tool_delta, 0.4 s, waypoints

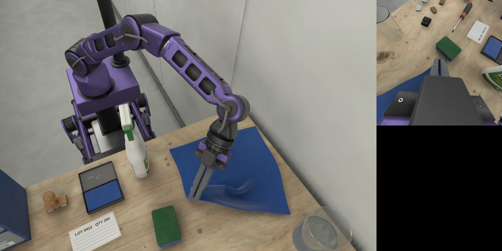R 19 646 265, -36 74 -56, -84 1 55, 4. Camera 751, 0 80 60, 100 0 0

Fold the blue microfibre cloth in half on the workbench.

R475545484477500524496
